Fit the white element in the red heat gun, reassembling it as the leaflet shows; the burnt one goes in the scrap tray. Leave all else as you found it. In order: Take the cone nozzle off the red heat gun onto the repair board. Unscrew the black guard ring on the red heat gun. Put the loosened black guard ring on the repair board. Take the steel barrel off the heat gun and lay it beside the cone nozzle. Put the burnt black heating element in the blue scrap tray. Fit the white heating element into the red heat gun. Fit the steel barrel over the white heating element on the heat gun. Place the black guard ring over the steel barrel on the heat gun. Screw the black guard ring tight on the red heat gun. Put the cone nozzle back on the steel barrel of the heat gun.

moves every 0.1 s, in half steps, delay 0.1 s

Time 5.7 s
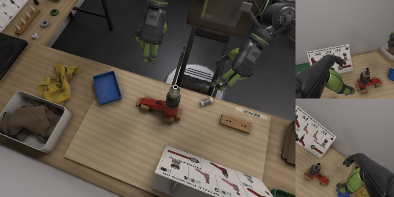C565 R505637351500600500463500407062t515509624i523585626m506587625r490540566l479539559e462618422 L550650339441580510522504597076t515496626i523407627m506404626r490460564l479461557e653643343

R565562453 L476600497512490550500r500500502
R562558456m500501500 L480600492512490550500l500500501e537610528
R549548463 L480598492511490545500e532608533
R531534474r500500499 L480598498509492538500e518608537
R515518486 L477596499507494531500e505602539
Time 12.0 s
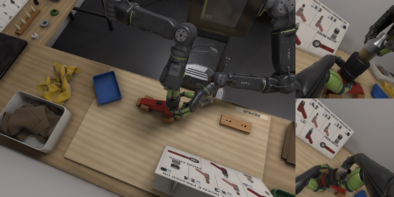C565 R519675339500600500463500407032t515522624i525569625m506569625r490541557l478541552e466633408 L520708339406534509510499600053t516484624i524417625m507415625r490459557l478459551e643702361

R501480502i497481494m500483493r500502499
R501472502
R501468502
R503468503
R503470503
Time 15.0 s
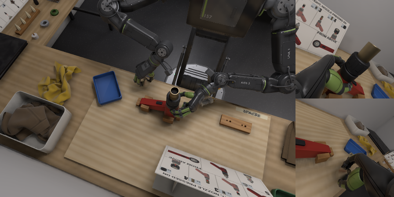C565 R487727378500600500405500468033t516521625i524569625m506569625r490543556l478541551e452657430 L520708339406534509510499600053t515484624i524417625m507415625r490458556l478458551e643702361

R502522499
R504516499
R502506501
hold
hold
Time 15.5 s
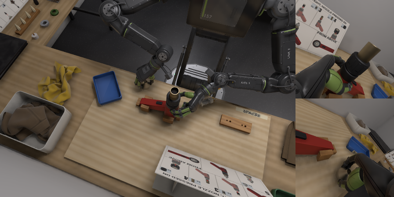C565 R488732378500600500405500468033t516521625i524569625m506569625r490543556l478541551e453660428 L520708339406534509510499600053t515484624i524417625m507415625r490458556l478458551e643702361

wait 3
R502498501
hold
R504498501
hold
hold
Rt500515497i499493498m500493498
Rt500505499i500497499m500498499
Rt500499500i500501500m500501500
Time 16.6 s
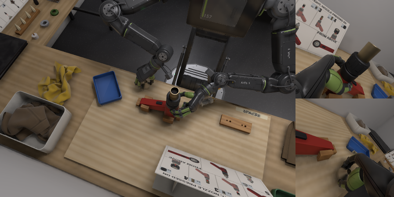C565 R488732378500600500405499468033t515521625i524569625m506569626r490543556l478541551e453660428 L520708339406534509510499600053t515484624i524417625m507415625r490458556l478458551e643702361

Rt500497500i500503500m500503500
Rt500495500i499505500m500505500
Rt500485499i500518499m500518499r500499502l500499501
Rt500488500i500515500m500516500r500498506l501498505
Rt500493500i500510500m500510500r500499504l500499504
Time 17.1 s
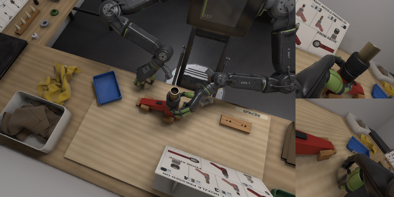C565 R488732378500600500405499468056t515510624i524581625m506581625r490542557l478541552e453660428 L520708339406534509510499600053t515484624i524417625m507415625r490458556l478458551e643702361

Rr500499503l500499503
Rr500500502l500500502
hold
Rr500500502l501500502
R502496501500502500500r500500502
R502482501500504500500r500500502l500500502
R502462501500506500500r500500502l500500502
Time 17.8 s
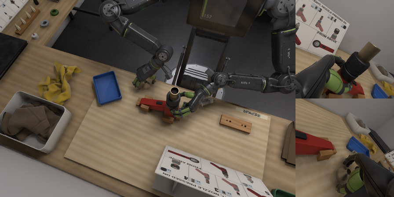C565 R488731377500600500405500469065t515507625i524587625m506587626r490541564l479539558e453660428 L520708339406534509510499600053t515484624i524417625m507415625r490458556l478458551e643702361

R501438502500510500500
R504418501500516500500t500494500i500505500m500506500r500499501e499452489
R506412494500526500500e507432469
R510414486500536500500e522416455
R519420479502554501500i500502500e535408440
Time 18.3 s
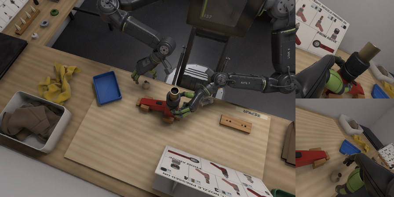C565 R489713377500600499401500485075t515502625i524591625m506592626r490540566l478539560e455645423 L520708339406534509510499600053t515484624i524417625m507415625r490458556l478458551e643702361

R527428475502570501500e553406430
R532434470502580501500e567406431
R533436468500584500500e574406441
R533440466500584500500e577410454
R531442466500584500500e572432461
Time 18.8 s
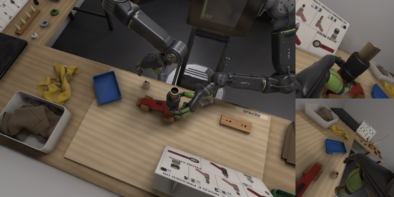C565 R496695369499600500414500551077t515501625i524592625m506592626r490540566l478539560e472620407 L520708339406534509510499600053t515484624i524417625m507415625r490458556l478458551e643702361

R529446465500584500500e556466467
R527448466501582498500e538492472
R527450466501582498500e531502474
R529448467500582500500e528504477
R529448467500582500500e525502480
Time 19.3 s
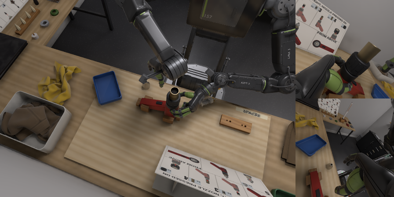C565 R503680359499600500476500597077t515501625i524592625m506592626r490540566l478539560e484616399 L520708339406534509510499600053t515484624i524417625m507415625r490458556l478458551e643702361

R527446466498582499500e521498486
R527446466498584499500
R530450463500584500500
R539466453500580500500
R547484448500574500500
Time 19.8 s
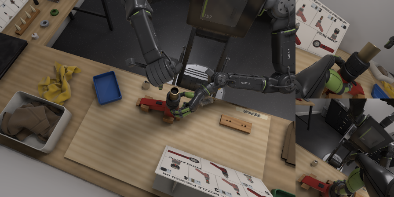C565 R511667348500600501551499586077t515501625i524592625m506592626r490540566l478539560e489616396 L520708339406534509510499600053t515484624i524417625m507415625r490458556l478458551e643702361

R546500453498560499500
R536514465498544499500
R522536482498524499500
R507556496
R499564504498502499500
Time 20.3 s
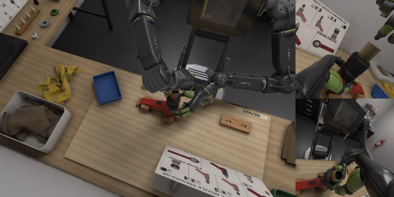C565 R520671338500600501582499557077t515501625i524592625m506592626r490540566l478539560e490620393 L520708339406534509510499600053t516484624i524417625m507415625r490458556l478458551e642702361

R496562505
R499552504
R499542504e490532493 Li500510499m499511499r500499500
R501530502e491530495
R501520502t500505500i500495500m500495500
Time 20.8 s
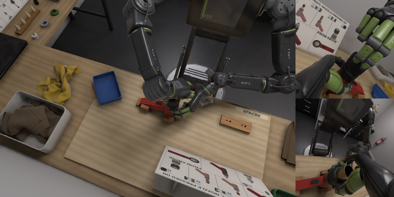C565 R520685338500600500582499557077t515501625i524592625m506592626r490540566l478539560e487626392 L520708339406534509510499600053t516484624i524417625m506415625r490458556l478458551e643702361

R501510502
Rm500495500
Rt500504500i500495500m500495500
Rt500504500i500495500m500495500
Rt500504500i500495500m500495500
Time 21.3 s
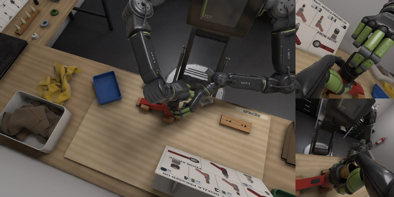C565 R520688338500600500582500557064t515507625i524586625m506585626r490540566l478539560e486628392 L520708339406534509510499600053t516484624i524417625m506416625r490457556l478458551e643702361

Rt500504500i500495500m500495500
Rt500504500i500495500m500495500
Rt500504500i500495500m500495500
Rt500499500i500495500m500495500
Ri500495500m500494500
